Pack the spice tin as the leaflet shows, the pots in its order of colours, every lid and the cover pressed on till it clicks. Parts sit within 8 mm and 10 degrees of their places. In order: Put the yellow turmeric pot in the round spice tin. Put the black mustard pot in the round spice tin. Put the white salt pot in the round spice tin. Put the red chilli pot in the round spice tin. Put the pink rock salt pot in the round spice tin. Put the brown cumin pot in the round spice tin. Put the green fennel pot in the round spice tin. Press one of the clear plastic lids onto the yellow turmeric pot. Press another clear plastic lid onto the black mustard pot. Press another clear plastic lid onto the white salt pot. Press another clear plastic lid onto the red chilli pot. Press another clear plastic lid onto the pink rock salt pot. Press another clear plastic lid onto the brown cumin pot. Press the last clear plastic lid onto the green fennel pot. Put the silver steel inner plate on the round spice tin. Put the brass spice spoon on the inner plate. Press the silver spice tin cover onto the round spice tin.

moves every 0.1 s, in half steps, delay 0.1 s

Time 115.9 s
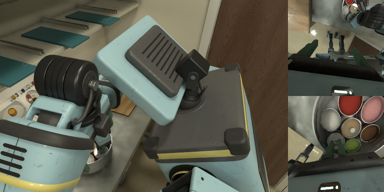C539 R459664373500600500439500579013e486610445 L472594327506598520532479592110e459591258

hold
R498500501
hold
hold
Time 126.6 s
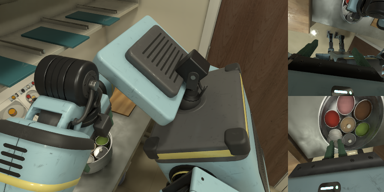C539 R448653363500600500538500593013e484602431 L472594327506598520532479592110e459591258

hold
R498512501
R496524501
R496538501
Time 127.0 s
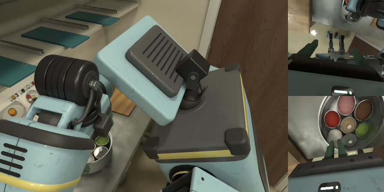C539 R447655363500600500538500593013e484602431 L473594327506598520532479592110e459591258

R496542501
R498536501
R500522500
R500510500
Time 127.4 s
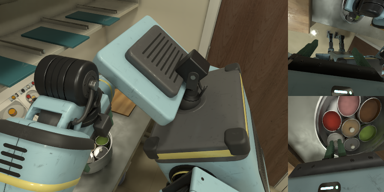C539 R447663364500600500538500593013e483607431 L472594327506598520532479592110e459591258

hold
hold
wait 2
R501504497
R502508495
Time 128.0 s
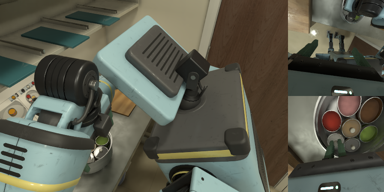C539 R447663364500600500538500593013e483608432 L472594327506598520532479592110e459591258

R501510497
R500508500
R500512500
R500516500
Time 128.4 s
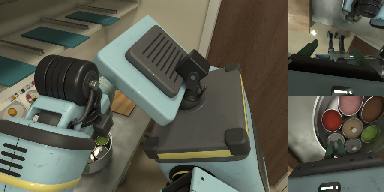C539 R447665363500600500538500593013e483609431 L473594327506598520532479592110e459591258

R500512500
R498510501
R500500500
R500490500e503484501
R500486500e502486499
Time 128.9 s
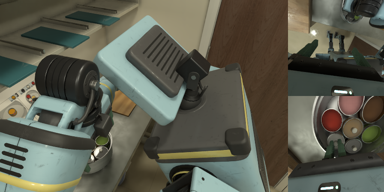C539 R447666363500600500538500593013e483609431 L473594327506598520532479592110e459592258

R500488500
hold
R500498500
hold
hold
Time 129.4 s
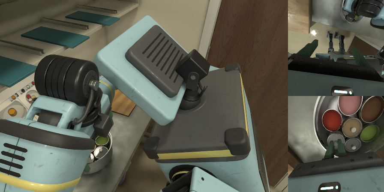C539 R447664363500600500538500593013e483607431 L472594327506598520532479592110e459591258

hold
R501506502
R501512502
R501512502
R500508500500500500514
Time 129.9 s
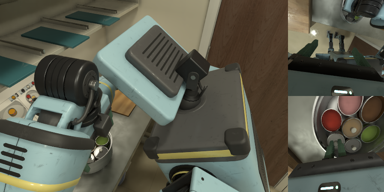C539 R447665363500600500538500593013e483608431 L472594327506598520532479592110e459591258

hold
hold
hold
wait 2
R500490500
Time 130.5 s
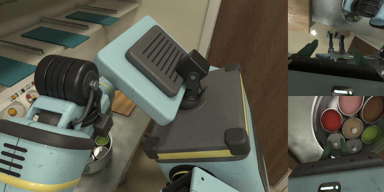C539 R447666363500600500538500593027e483609431 L472594327506598520532479592110e459591258

R500476500
R501460502
R502452506500500500505
R507458519500504500500
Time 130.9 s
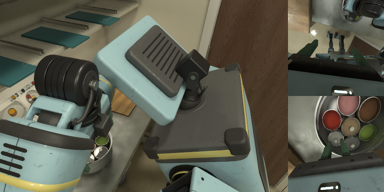C539 R447660363500600500538500593027e483606431 L472594327506598520532479592110e459591258

R514474535500506500500e510480537
R523490564500508500500e516486564
R532498586500508500500e526490589
R538504599500510500500
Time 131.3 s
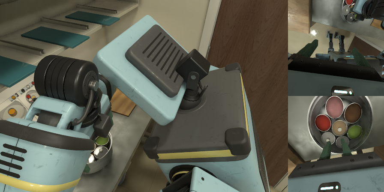C539 R451655374499600500542500591032e485602440 L472594327506598520532479592110e459591258

R540504602500512500500
R538508603499512498500
R537508601501512497500
R537508601501512497500e559504586
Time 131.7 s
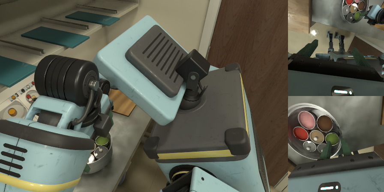C539 R459656395499600499550501587032e494603461 L473594327506598520532479592110e459591258

R535508602500512500500e567504583
R536508604500512500500e571508578
R539508605501512497500e579512576
R537508606501512497500e583514571
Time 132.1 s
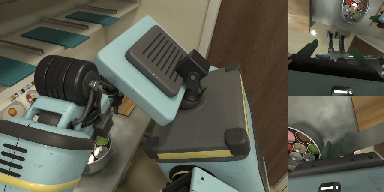C539 R467658417499600500557501582032e508605480 L473594327506598520532479592110e459592258

R537506606502512499500e587514563
R538502603500512500500e593510556
R540504602500512500500
R537504601502512499500
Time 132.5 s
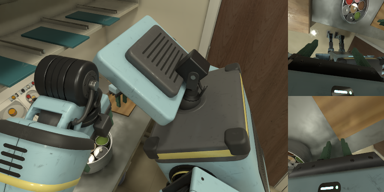C539 R475659440499600499564501577032e528607493 L472594327506598520532479592110e459591258

R537502601502512499500
R537502601500512500500
R541502604500512500500
R540504602502512499500e584512512
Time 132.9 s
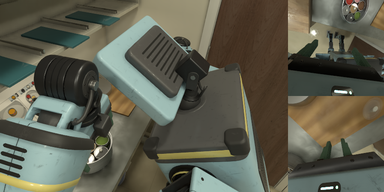C539 R484660462499600499571501571032e548611501 L472594327506598520532479592110e459592258

R542506602502512499500e582510507
R538510597500510500500e571512505
R533516590500508500500e558514501
R524520572502508499500e540510499
